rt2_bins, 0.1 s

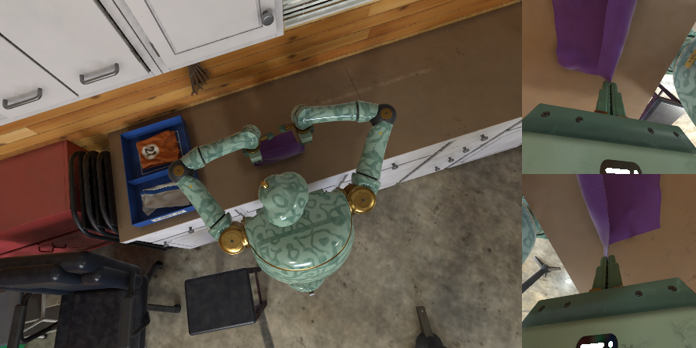R 429 -148 108, -5 0 -100, 100 0 -5, 2. L 421 74 101, -4 1 -100, -100 1 4, 1. Base. Camera -62 63 1246, 33 1 -94, -28 -95 -11

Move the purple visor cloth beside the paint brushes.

0 135 129 125 129 131 128 255 134 129 126 128 130 128 255 128 128 128
